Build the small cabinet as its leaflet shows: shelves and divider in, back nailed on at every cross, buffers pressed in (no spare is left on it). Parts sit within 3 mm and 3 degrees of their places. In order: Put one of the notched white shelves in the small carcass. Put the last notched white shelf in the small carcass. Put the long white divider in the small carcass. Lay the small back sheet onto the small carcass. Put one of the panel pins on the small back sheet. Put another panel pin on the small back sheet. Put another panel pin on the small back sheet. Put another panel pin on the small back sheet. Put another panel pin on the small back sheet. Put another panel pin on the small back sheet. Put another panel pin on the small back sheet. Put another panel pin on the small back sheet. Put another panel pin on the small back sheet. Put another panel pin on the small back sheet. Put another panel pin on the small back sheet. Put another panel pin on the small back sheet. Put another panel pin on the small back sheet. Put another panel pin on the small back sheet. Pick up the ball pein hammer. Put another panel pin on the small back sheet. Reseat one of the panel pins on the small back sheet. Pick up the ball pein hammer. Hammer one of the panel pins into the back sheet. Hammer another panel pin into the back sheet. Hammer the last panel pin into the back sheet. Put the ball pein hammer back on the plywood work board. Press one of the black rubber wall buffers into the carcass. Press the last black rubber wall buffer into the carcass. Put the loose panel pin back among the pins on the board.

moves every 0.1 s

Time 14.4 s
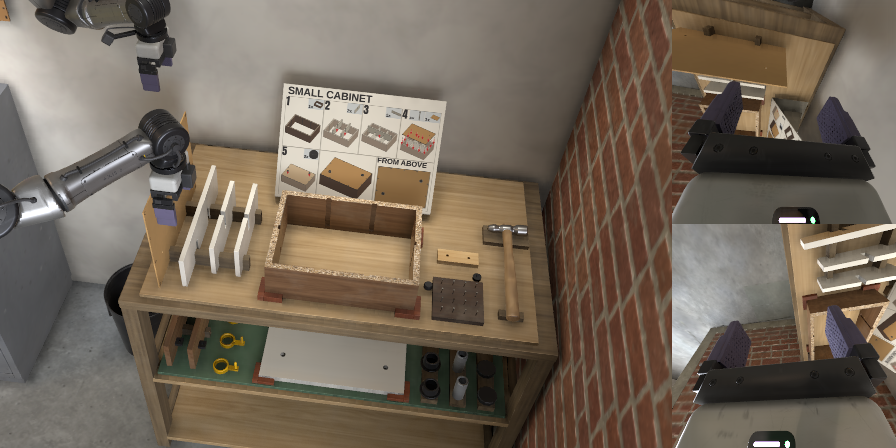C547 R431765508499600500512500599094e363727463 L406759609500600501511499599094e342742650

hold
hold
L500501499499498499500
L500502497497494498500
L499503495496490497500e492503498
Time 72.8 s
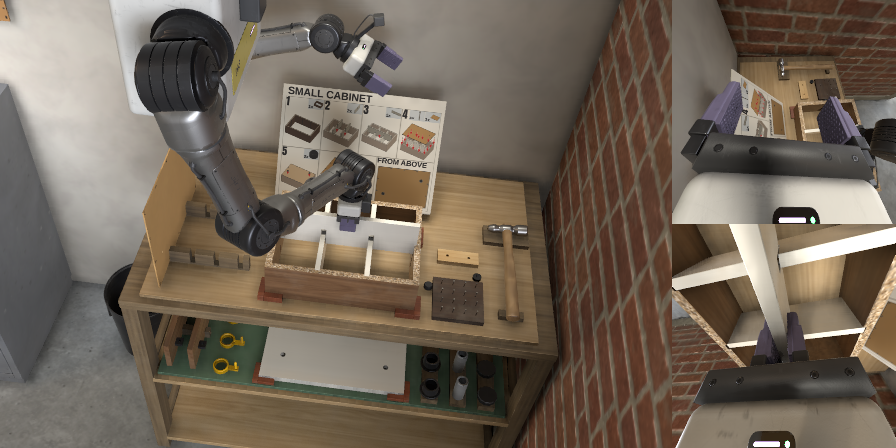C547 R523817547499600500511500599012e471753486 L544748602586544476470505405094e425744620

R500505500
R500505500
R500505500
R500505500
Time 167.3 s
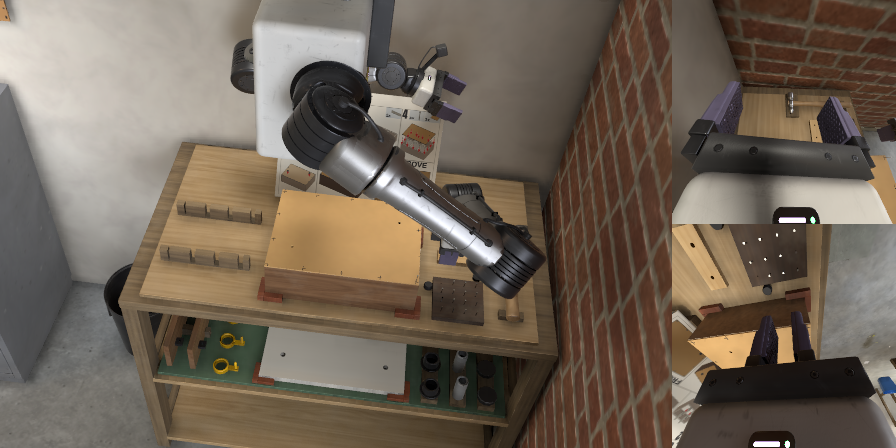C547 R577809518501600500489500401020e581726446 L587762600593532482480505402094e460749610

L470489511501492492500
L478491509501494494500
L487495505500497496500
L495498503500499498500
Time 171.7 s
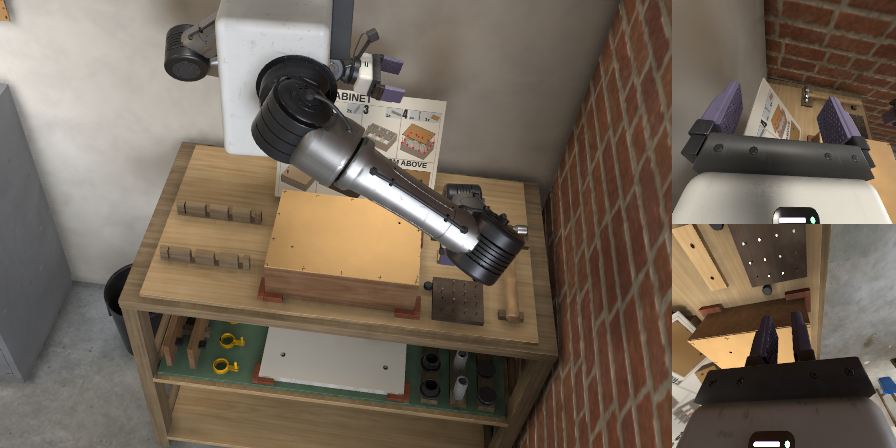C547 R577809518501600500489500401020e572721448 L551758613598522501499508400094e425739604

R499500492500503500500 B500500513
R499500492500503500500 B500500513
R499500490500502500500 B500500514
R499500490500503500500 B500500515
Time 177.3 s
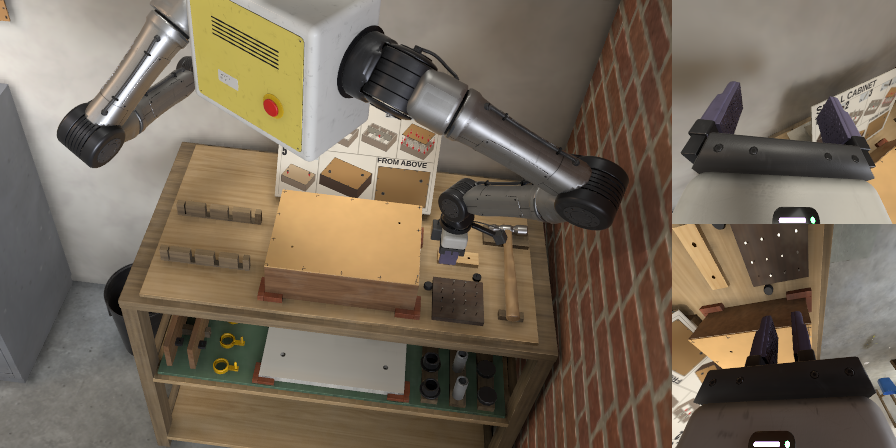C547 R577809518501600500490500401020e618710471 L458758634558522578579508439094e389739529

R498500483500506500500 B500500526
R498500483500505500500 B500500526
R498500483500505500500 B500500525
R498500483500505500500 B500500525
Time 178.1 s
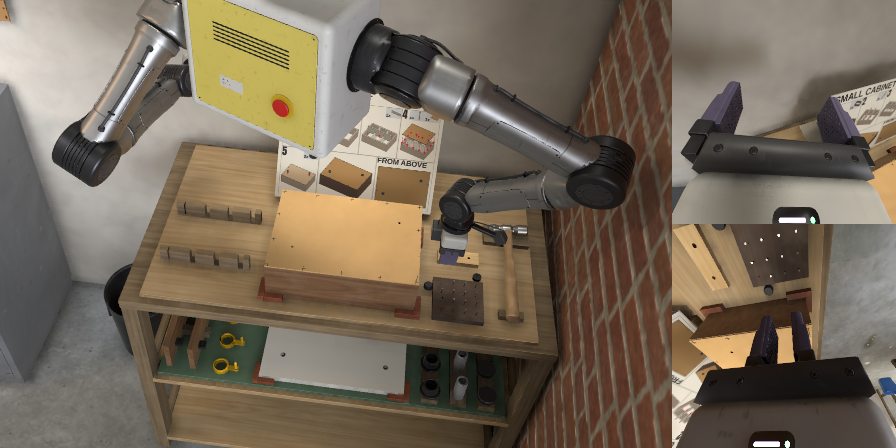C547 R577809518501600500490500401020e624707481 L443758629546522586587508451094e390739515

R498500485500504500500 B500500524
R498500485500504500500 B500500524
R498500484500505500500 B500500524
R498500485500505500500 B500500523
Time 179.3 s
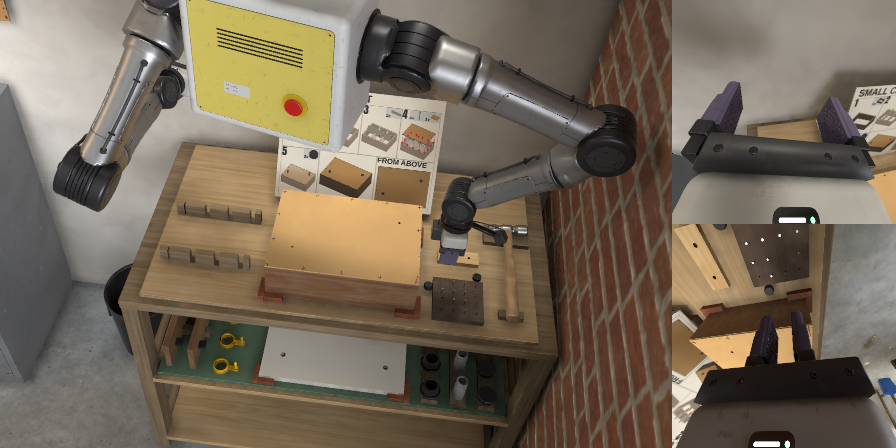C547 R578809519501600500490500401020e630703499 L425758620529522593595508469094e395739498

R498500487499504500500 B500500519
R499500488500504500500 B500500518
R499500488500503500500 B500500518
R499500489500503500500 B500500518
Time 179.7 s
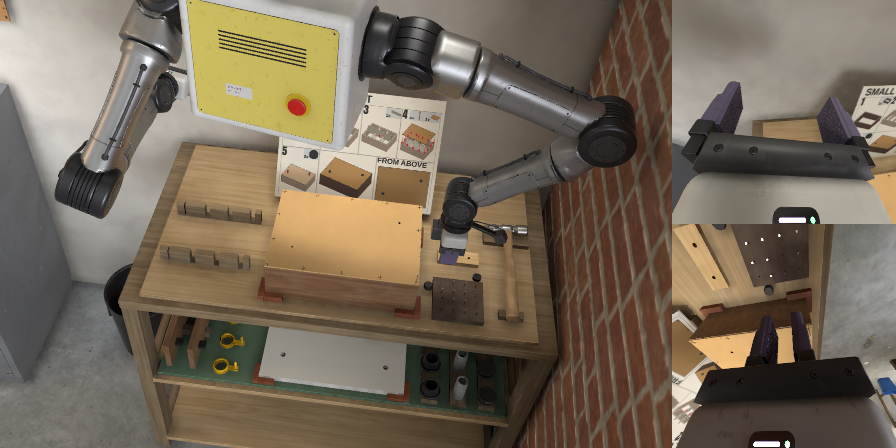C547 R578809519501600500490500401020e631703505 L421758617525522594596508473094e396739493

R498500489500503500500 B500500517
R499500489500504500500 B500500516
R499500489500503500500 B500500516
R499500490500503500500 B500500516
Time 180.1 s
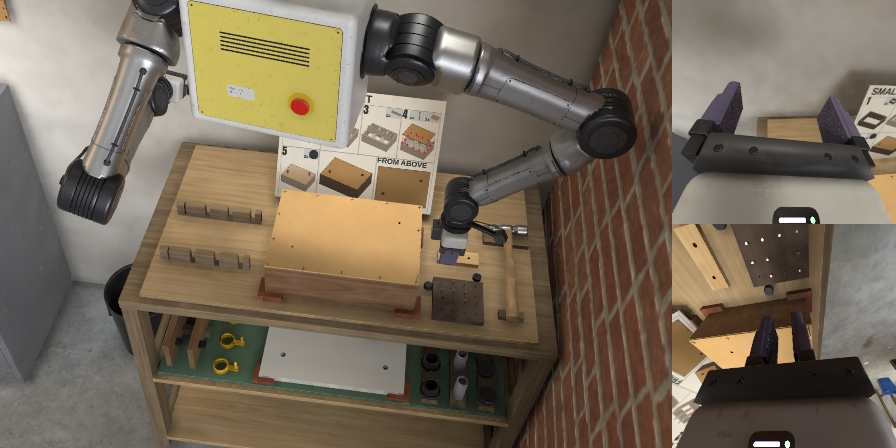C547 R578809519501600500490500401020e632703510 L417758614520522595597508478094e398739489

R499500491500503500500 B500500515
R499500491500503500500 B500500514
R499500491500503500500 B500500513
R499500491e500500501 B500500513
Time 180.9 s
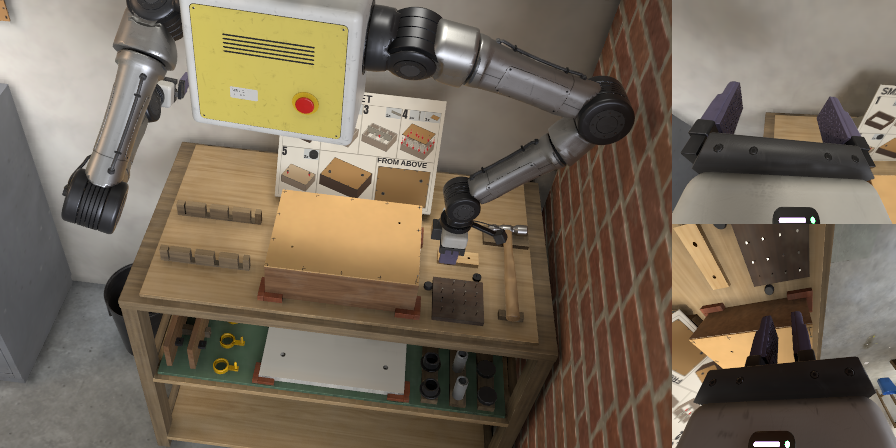C547 R578809519501600500490500401020e633703520 L411758608513522597599508485094e402739483

R500500493500502500500 B500500510
R499500494500502500500 B500500509
R499500494 B500500509
R499500495500502500500 B500500508
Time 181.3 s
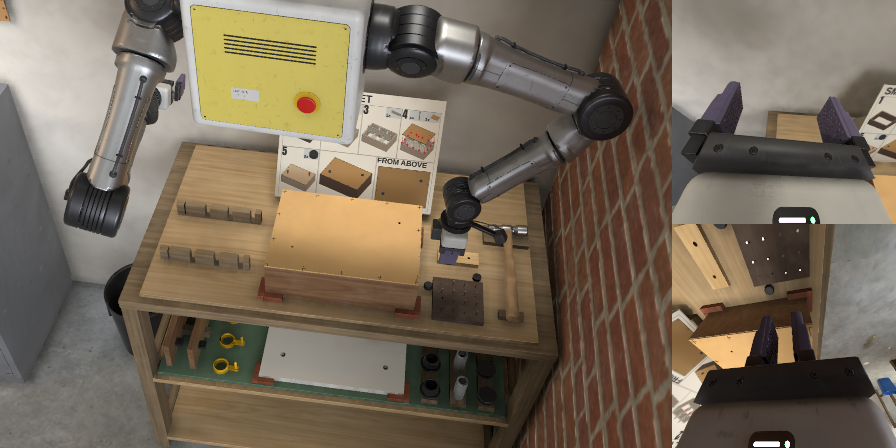C547 R577809519501600500490500400020e633703524 L408758606510522597599508488094e403739481

R500500495 B500500508
R500500495 B500500507
R500500496499501500500 B500500506
R499500497 B500500505
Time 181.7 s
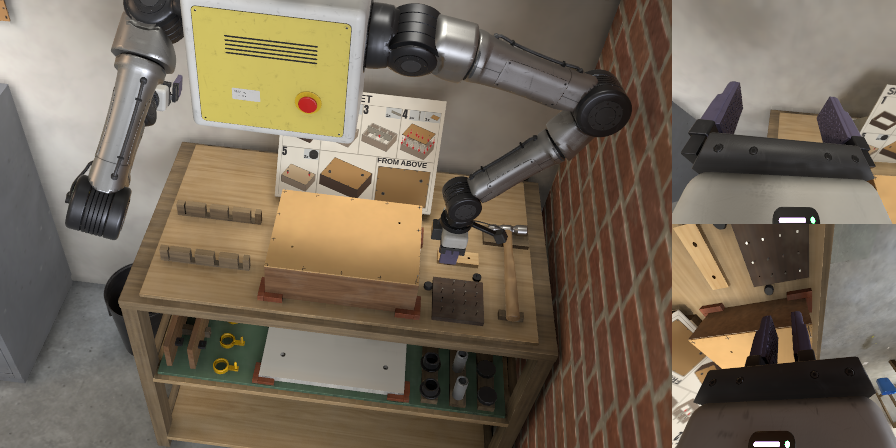C547 R578809519501600500491500400020e633703526 L407758605508522597599508490094e404739479

R499500498500501500500 B500500505
R500500497 B500500504
R500500497500501500500 B500500503
B500500503
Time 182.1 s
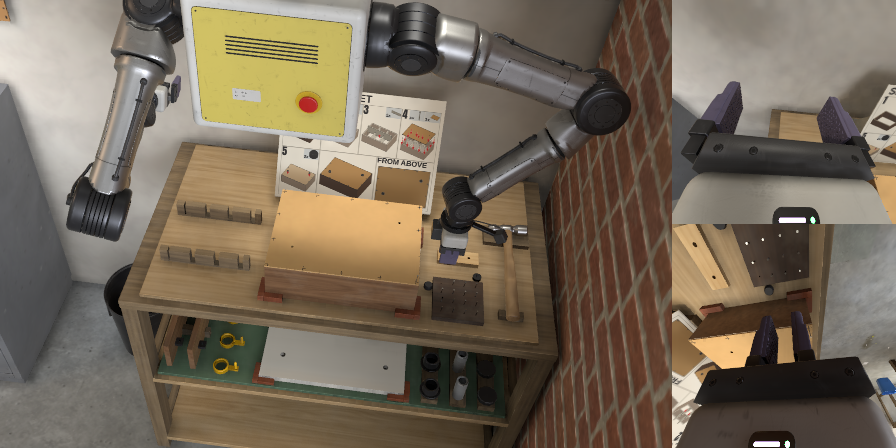C547 R578809519501600500490500400020e633703528 L406758604507522597599508491094e405739478

hold
R500500499 B500500502
hold
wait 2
R501500500
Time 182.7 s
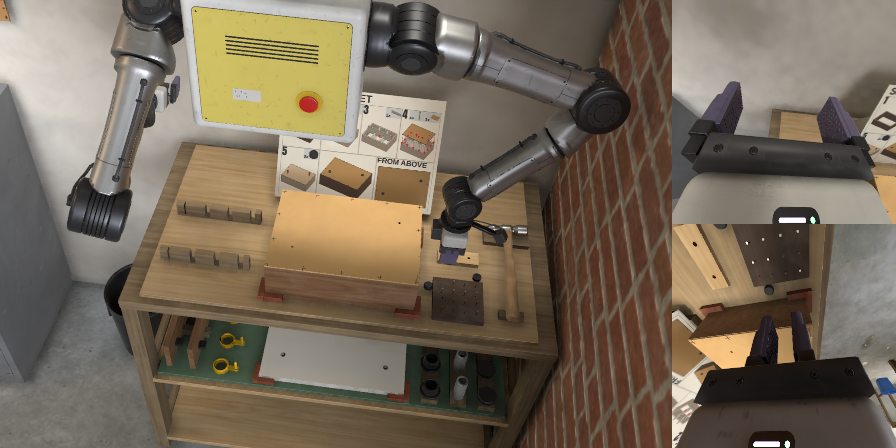C547 R578809519501600500491500400020e633703528 L406758604507522597599508491094e405739478

R503500500 B500502500
R505500500 B500505500
R507500500 B500508500
R508500499 B500510500
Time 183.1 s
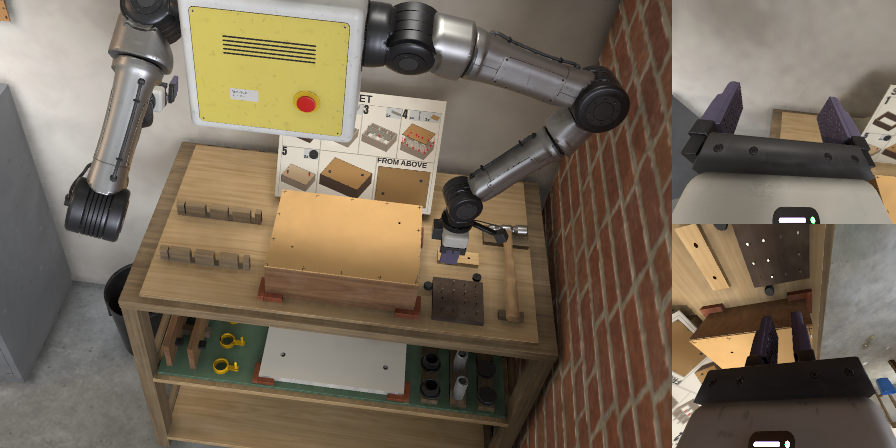C547 R578809519501600500491500400020e632702528 L405758604507522597599508491094e403739478

R512500499 B500512500
R514500498 B500514500
R515500499 B500515500
R515500498 B500515500
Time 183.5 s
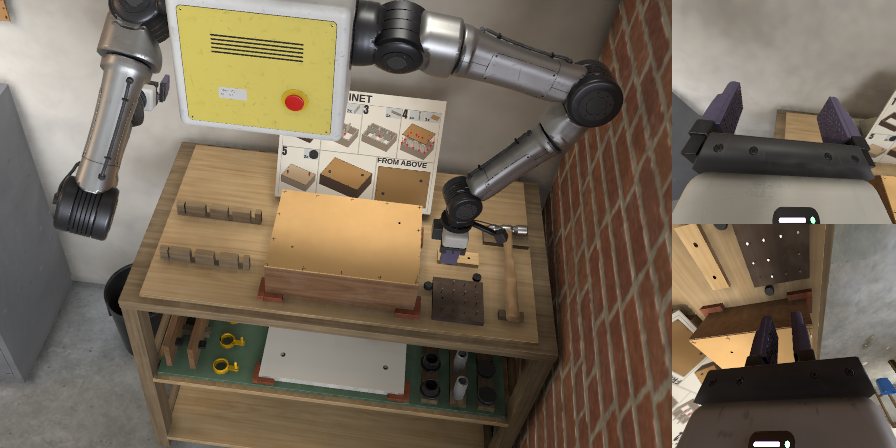C547 R578809519501600500491500400020e627698527 L399758605507522597599508491094e398739478

R516500498 B500516500
R516500498 B500516500
R515500499 B500516500
R515500499 B500515500
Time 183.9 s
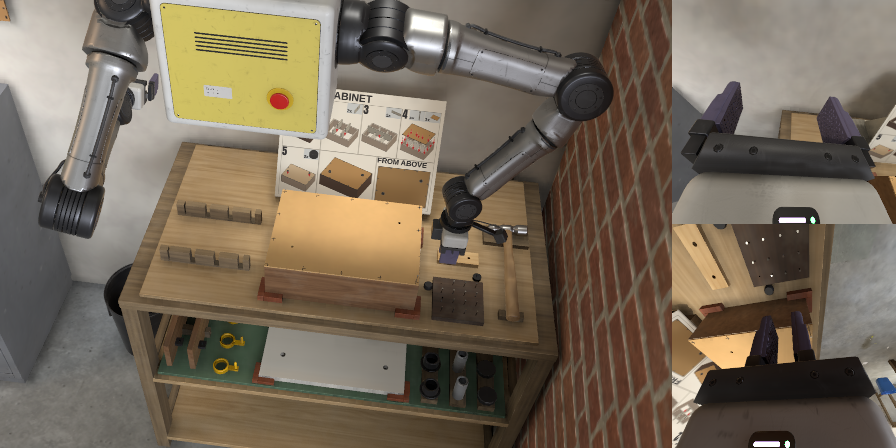C547 R578809519501600500491500400020e621694527 L393758605507522597599508491094e391739479

R514500499 B500514500
R512500499 B500512500
R510500499 B500510500
R508500499 B500507500
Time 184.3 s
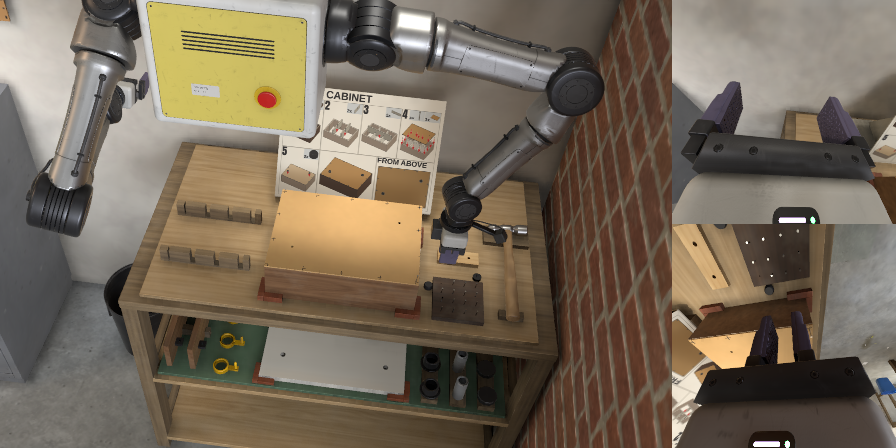C547 R578809519501600500491500400020e616691526 L387758606507522597599508491094e386739480

R505500500 B500505500
hold
hold
hold
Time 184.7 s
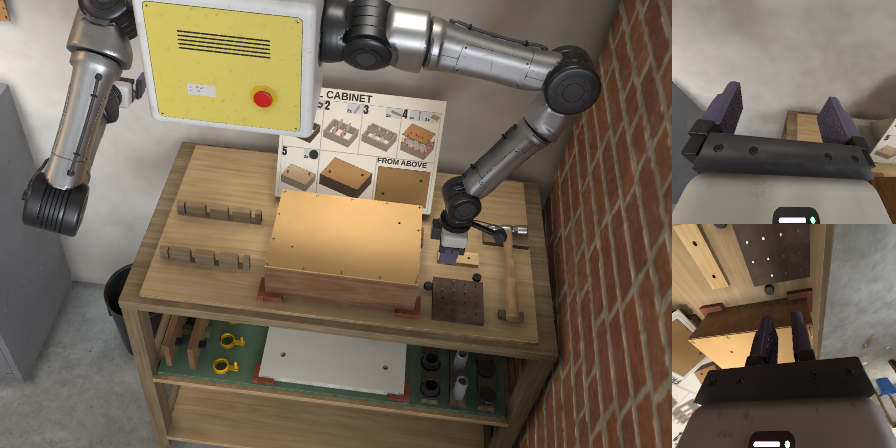C547 R578809519501600500491500400020e615691526 L386758606507522597599508491094e385739480

R500507495
R498516490500500500503
R497526484500501500500
R498531482
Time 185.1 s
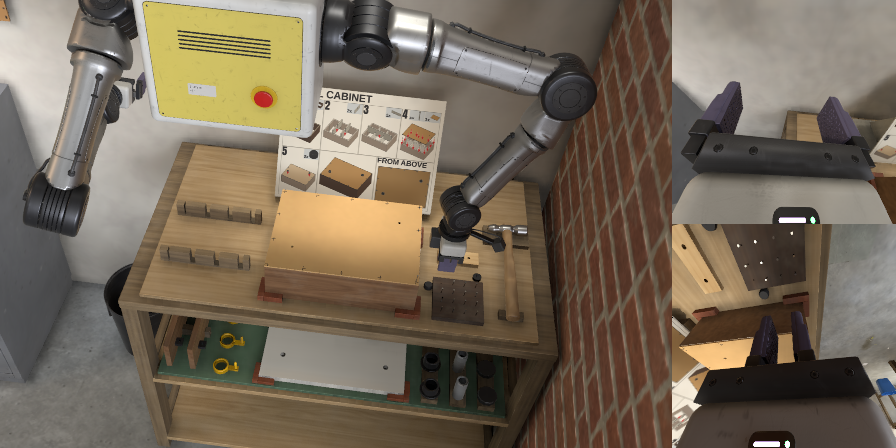C547 R577814517501600500491500400020e614697527 L386758606507522597599508491094e385739480

R499535485500501500500
R499537490500501500495
R499539495
R500538498500500500494
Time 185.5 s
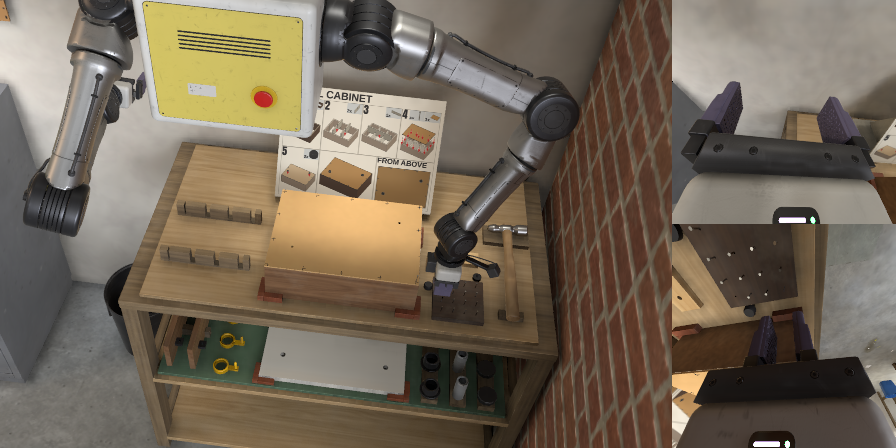C547 R577828511501600500489500401023e610712529 L386758606507522597599508491094e385739480

R500531500500499500504
R501521500
R501511500
hold
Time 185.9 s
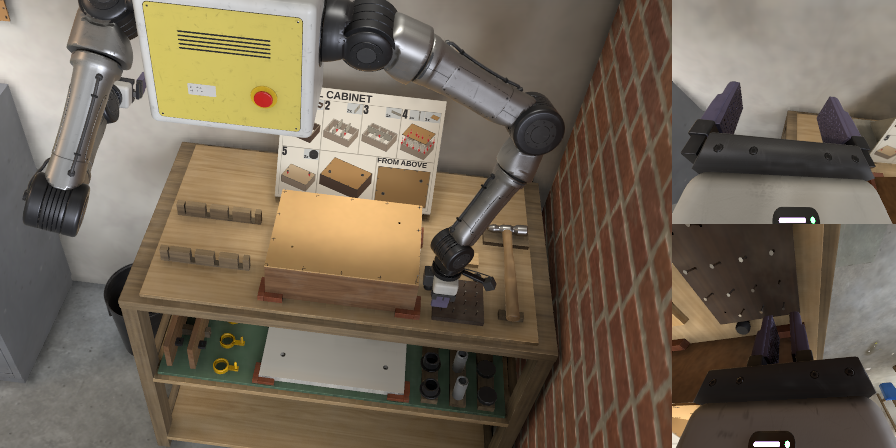C547 R577840511501600500490500401017e607720530 L386758606507522597599508491094e385739480

R500500500
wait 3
R500500500500500500503
hold
hold
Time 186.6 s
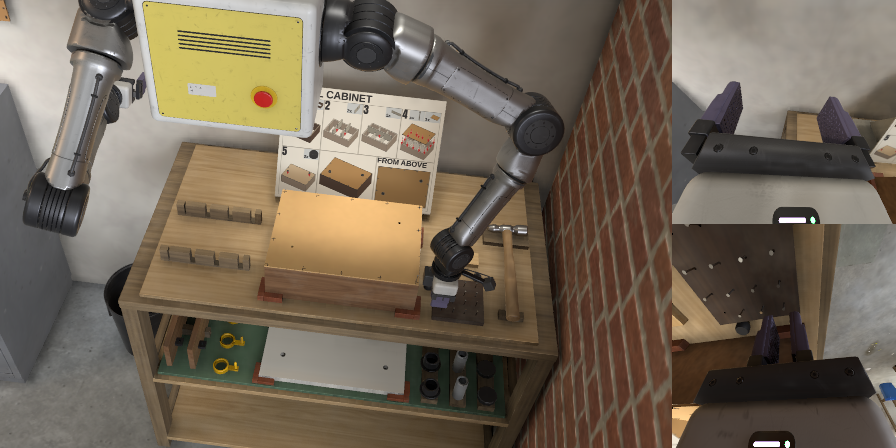C547 R577840511501600500490500401020e607720530 L386758606507522597599508491094e385739480

R500500500500500500496
hold
hold
hold
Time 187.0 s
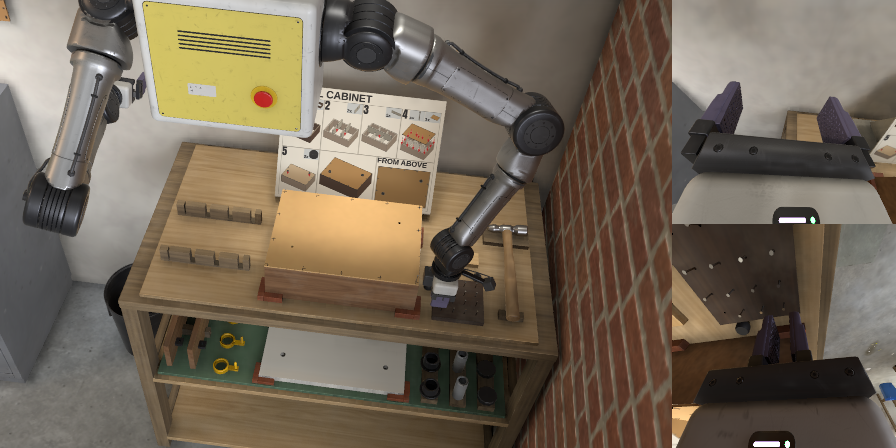C547 R577840511501600500490500401016e607720530 L386758606507522597599508491094e385739480

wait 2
R500504500
R500508499500500500497
R500513499500500500507
R500515498500500500505e492514504
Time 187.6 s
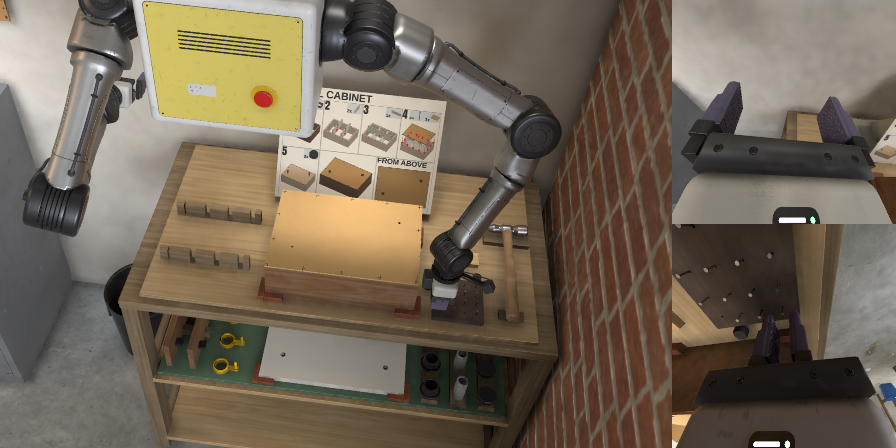C547 R577843511501600500490500401016e605723530 L386758606507522597599508491094e385739480

R499514499
R500510500
R500505500
R500502500
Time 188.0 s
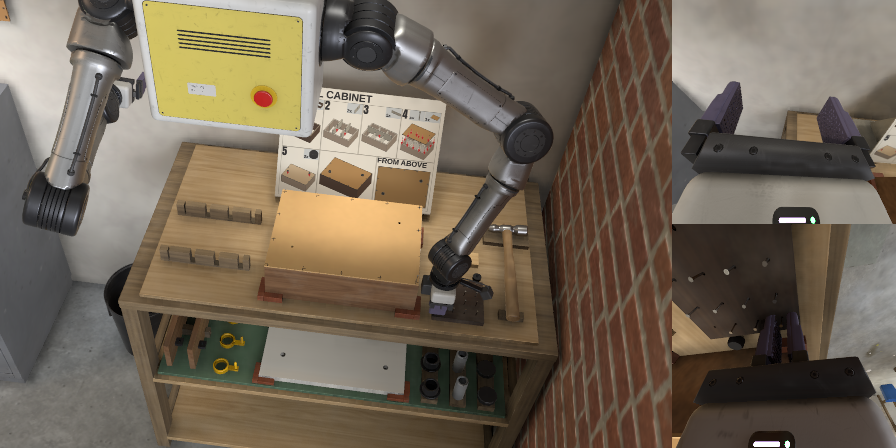C547 R577847510501600500490500401011e603726531 L386758606507522597599508491094e385739480

hold
R500500500
hold
R501500500500500500503
R500500500
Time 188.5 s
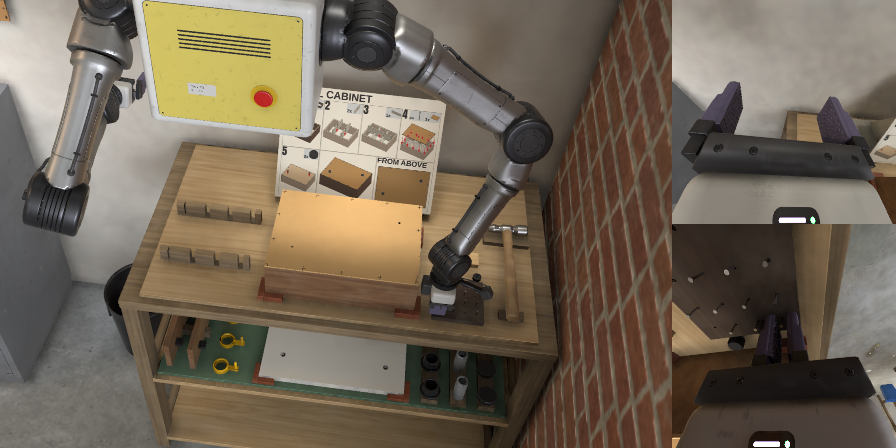C547 R577848510501600500490500401011e603727531 L386758606507522597599508491094e385739480

hold
hold
R500500500500500500495
hold
hold
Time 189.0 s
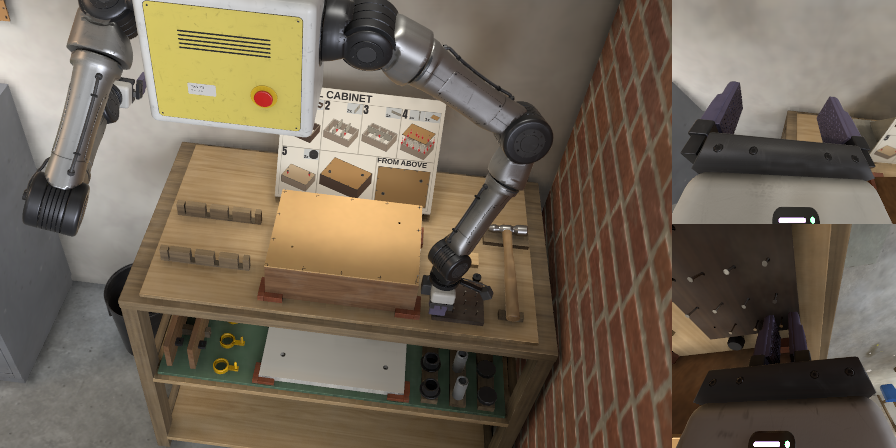C547 R577848510501600500490500401014e603727531 L386758606507522597599508491094e385739480

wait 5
R500500500500500500503
R500500500500500500503
R500500500500500500503
R500500500500500500503
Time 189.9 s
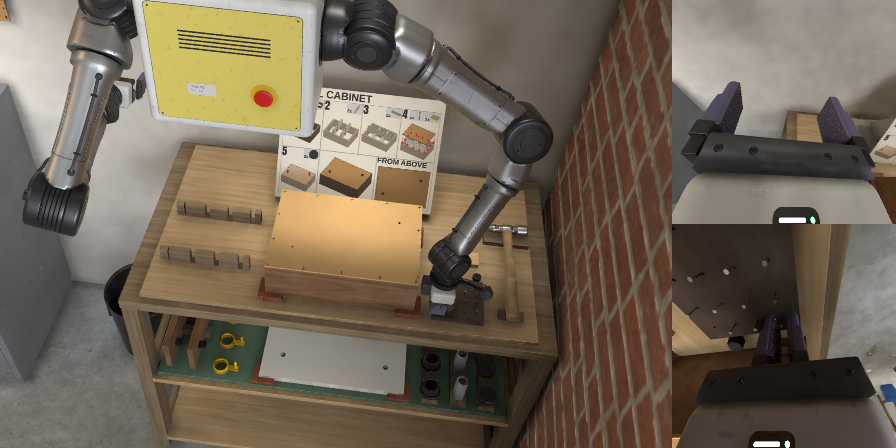C547 R577848510501600500490500401011e603727531 L386758606507522597599508491094e385739480

R500500500500500500495
hold
hold
hold
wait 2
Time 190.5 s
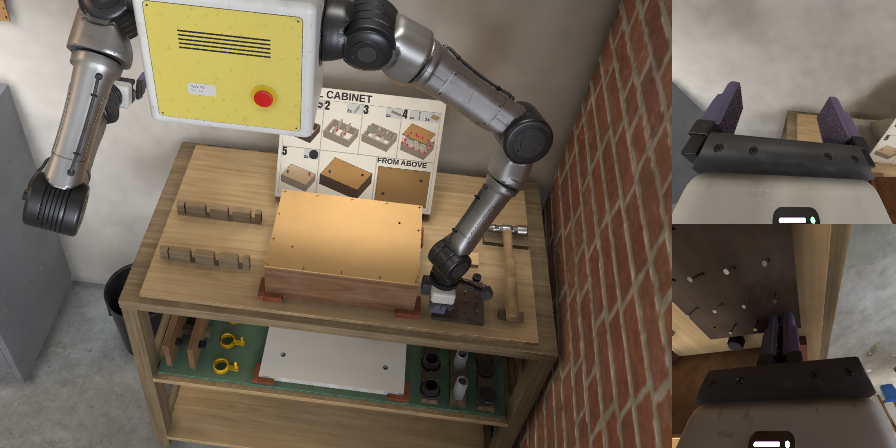C547 R577848510501600500490500401003e603727531 L386758606507522597599508491094e385739480

R500500500500500500497
hold
R500500500500500500505
hold
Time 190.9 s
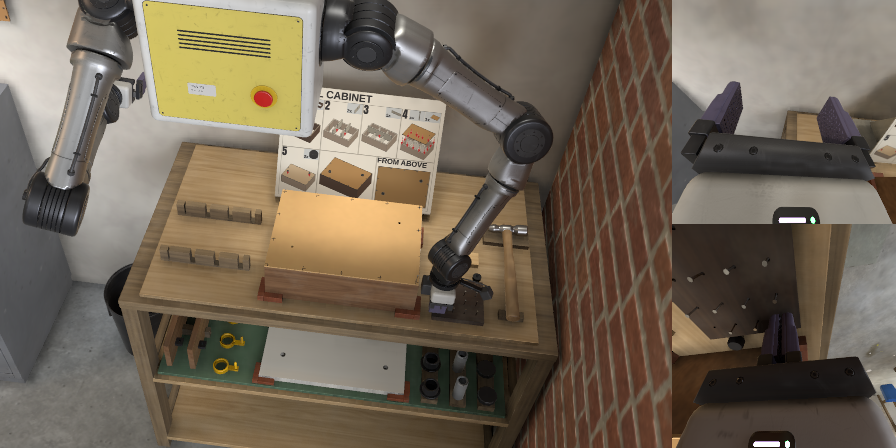C547 R577848510501600500490500401002e603727531 L386758606507522597599508491094e385739480

hold
hold
R500500500500500500495
hold
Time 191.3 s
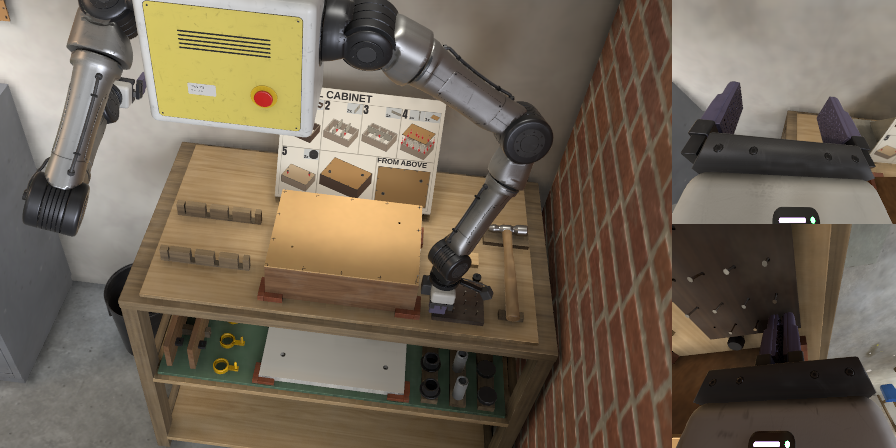C547 R577848510501600500490500401005e603727531 L386758606507522597599508491094e385739480

hold
hold
hold
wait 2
R500497500
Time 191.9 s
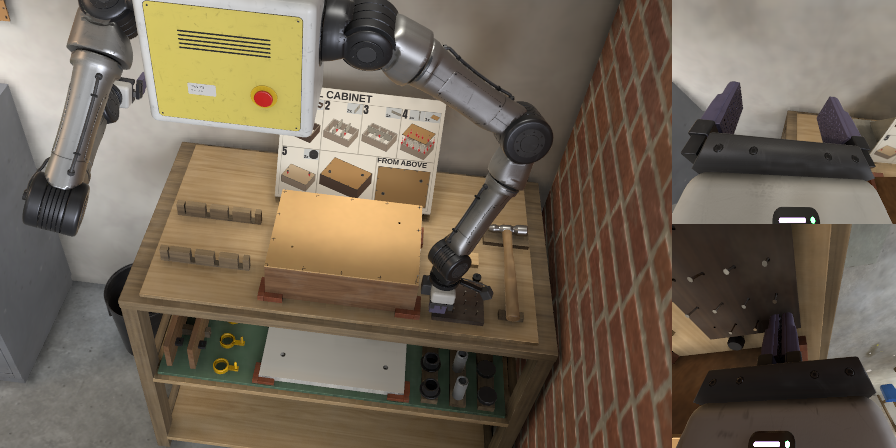C547 R577848510501600500490500401002e603727531 L386758606507522597599508491094e385739480

R500494500
R500490500
R500487500
R500485500
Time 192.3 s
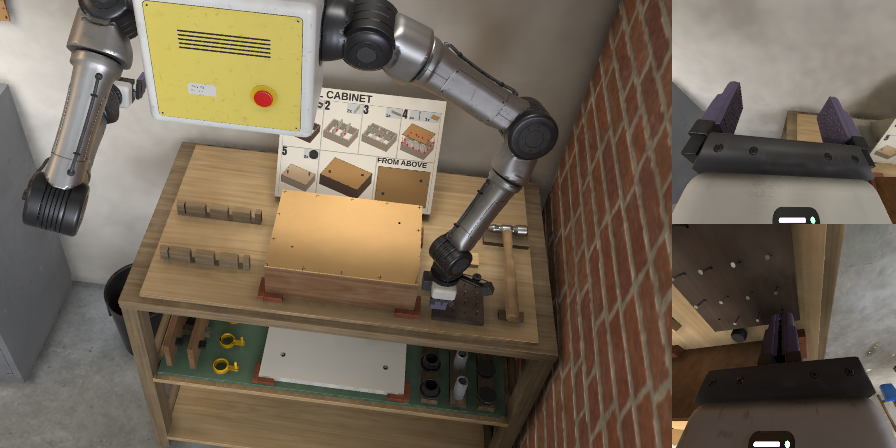C547 R577843511501600500490500401002e605723531 L386758606507522597599508491094e385739480

R500486500
R500489500
R500493500
R500496500
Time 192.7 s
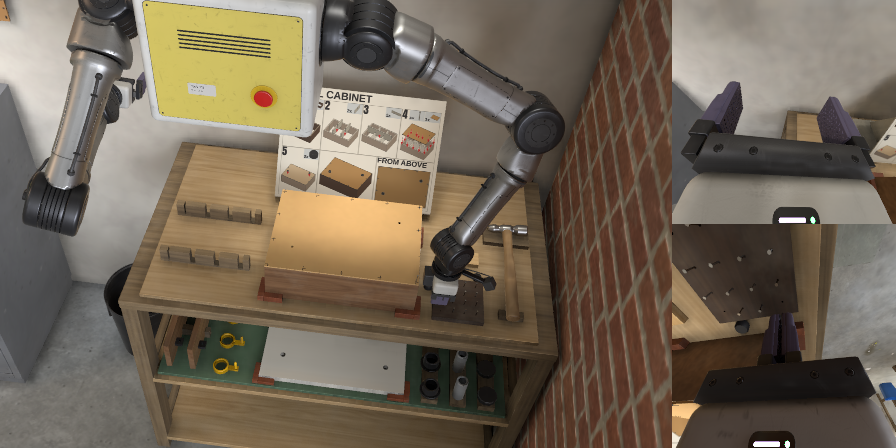C547 R577839510501600500490500401002e607720530 L386758606507522597599508491094e385739480

hold
hold
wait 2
R500489500
R500477500
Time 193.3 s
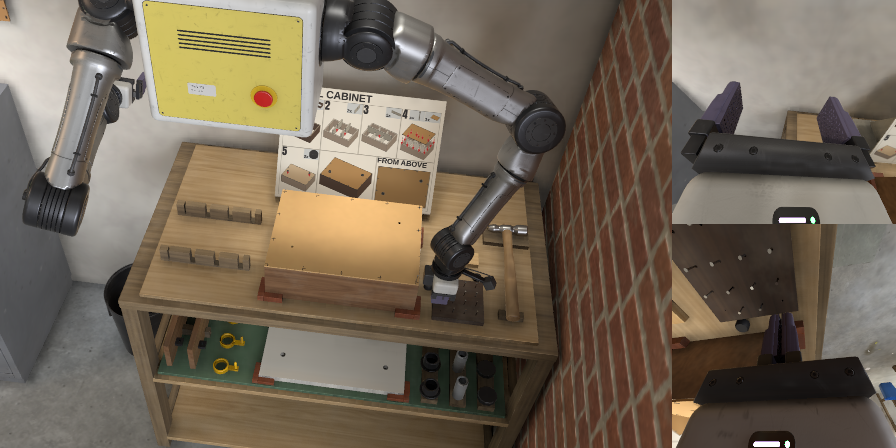C547 R576838511501600500490500401002e607718530 L386758606507522597599508491094e385739480

R501463500
R501455500
R498452502
R494455505
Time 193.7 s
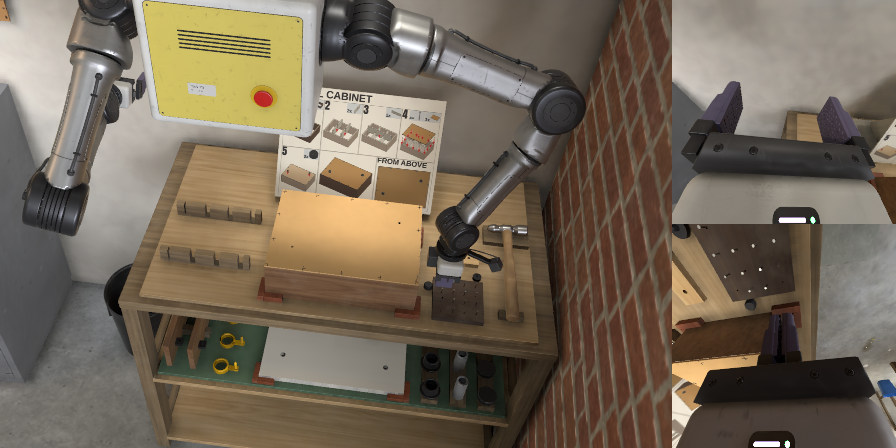C547 R576820511501600500490500401002e613703528 L386758606507522597599508491094e385739480

R483465512
R472476519
R463488526
R460496529
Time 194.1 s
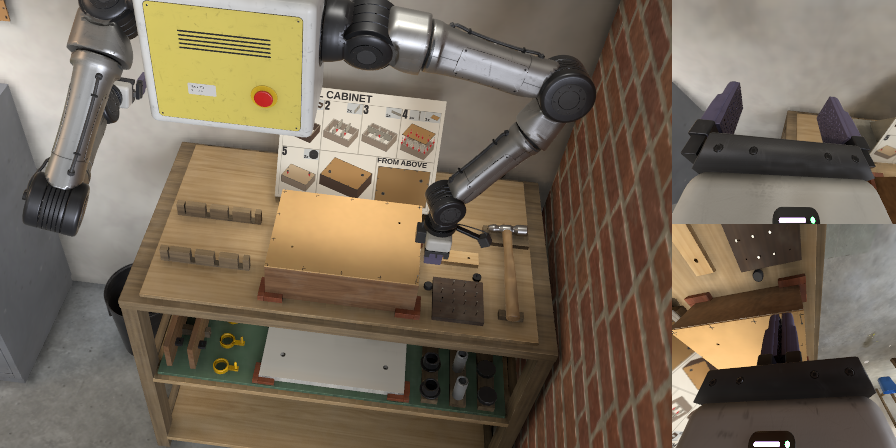C547 R569810516501600500490500401002e614697527 L386758606507522597599508491094e385739480

R460500530e494527517
R460501529
R460500530
R459500529
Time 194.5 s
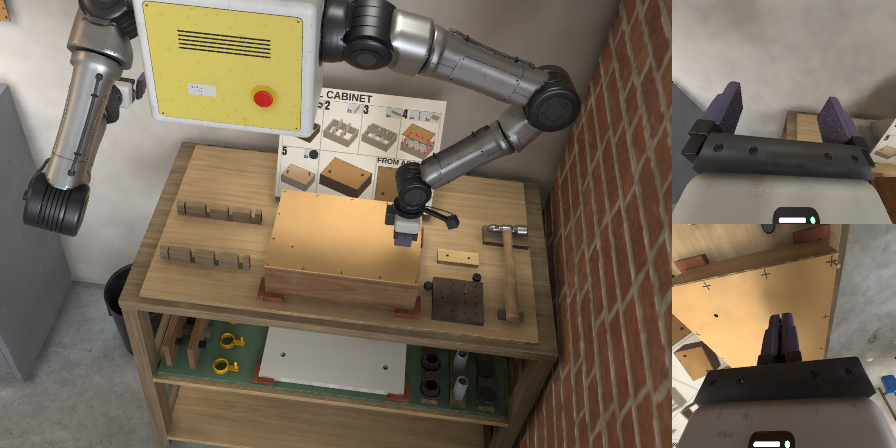C547 R550809530501600500490500401002e612709534 L386758606507522597599508492094e385739480

R459500528
R460500529
R460500529e481533528
R459500529
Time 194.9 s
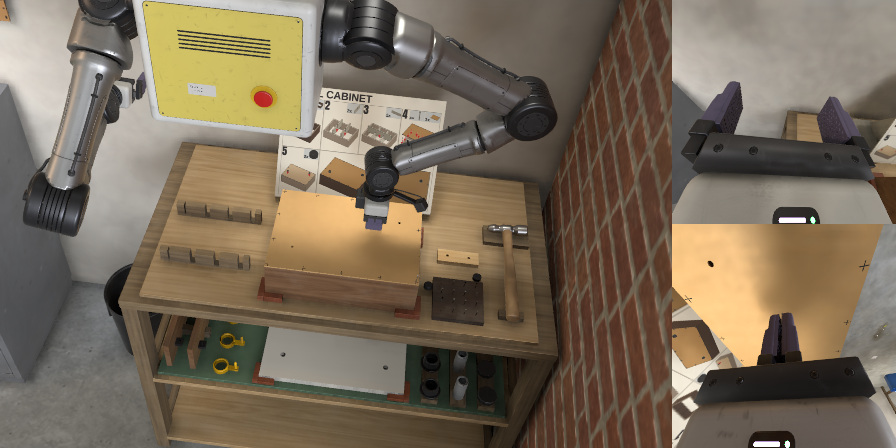C547 R534809542501600500490500401002e605722544 L386758606507522597599508492094e385739480

R459500528
R459501528
R459501529
R459500530
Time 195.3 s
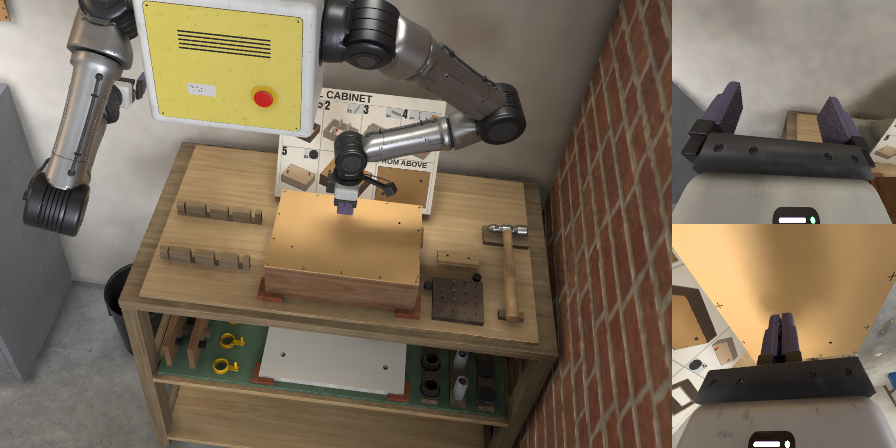C547 R520809552501600500490500401002e595735556 L386758606507522597599508492094e385739480

R460499529e468523531
R460500528
R459500529
R459500528
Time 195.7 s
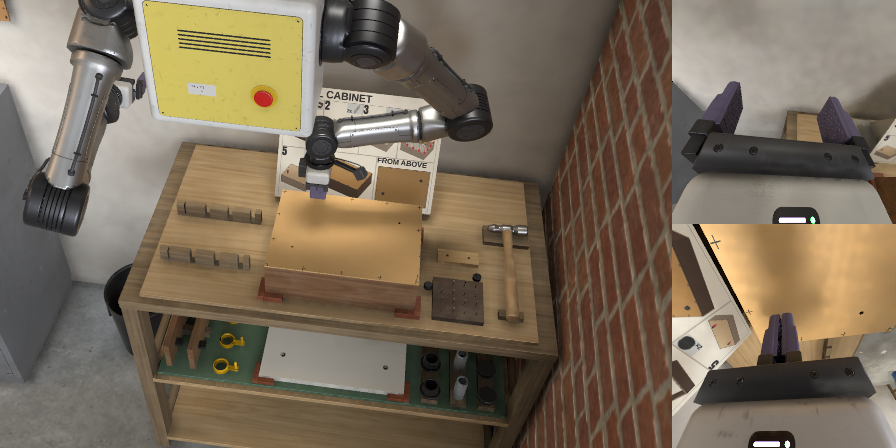C547 R503809564501600500490500401002e581744568 L386758606507522597599508492094e385739480

R459500528
R459502528
R462509527
R466517524e466510517
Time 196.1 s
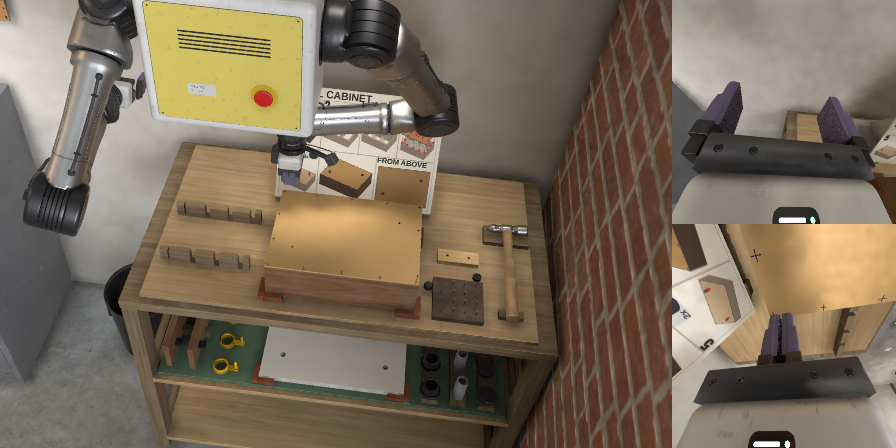C547 R485811577501600500490500401002e565751577 L386758606507522597599508492094e385739480

R479520516
R491519508
R499512501
hold
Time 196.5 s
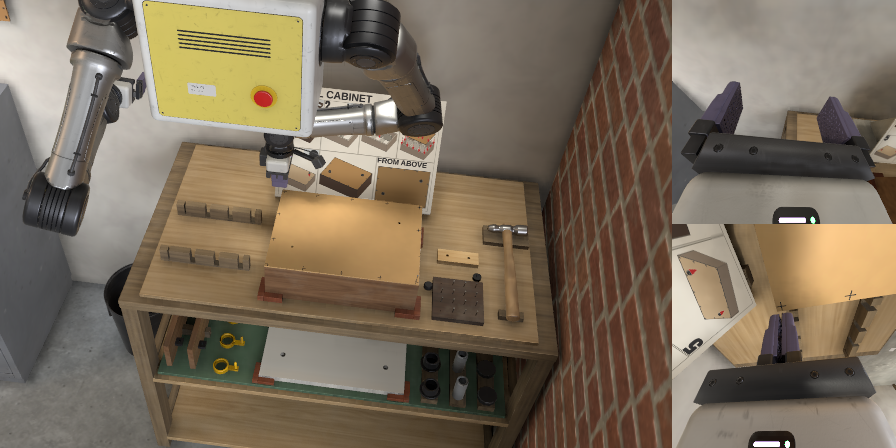C547 R479818582501600500490500401002e559753579 L386758606507522597599508491094e385739480

hold
hold
hold
R500503501
R500506502
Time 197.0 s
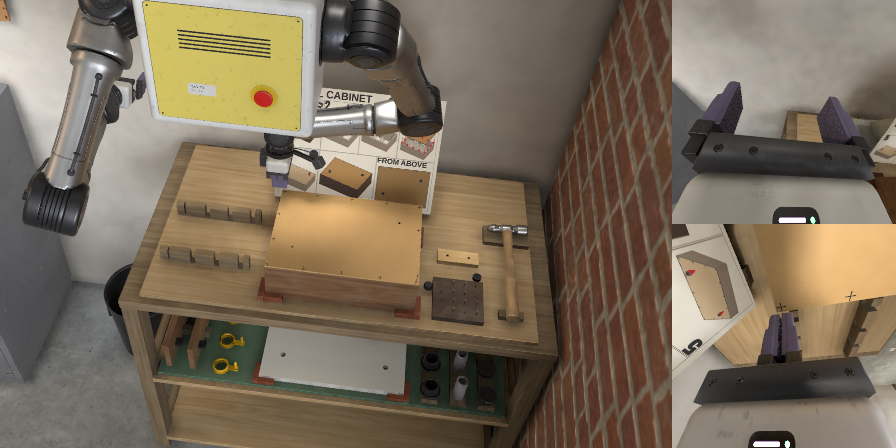C547 R479818582501600500490500401002e559753579 L386758606507522597599508491094e385739480

R500506501
R500505500
R500503500
R500502500
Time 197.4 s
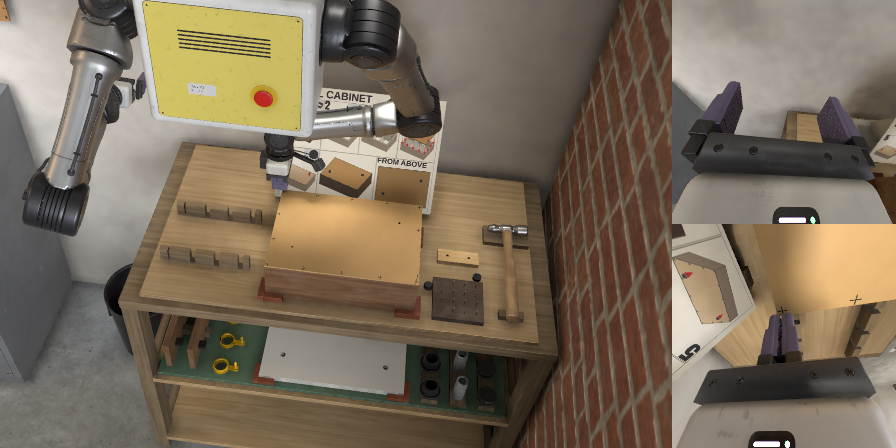C547 R479820582501600500490500401002e558753579 L386758606507522597599508491094e385739480

R500503500
R501504500
R501505500
hold
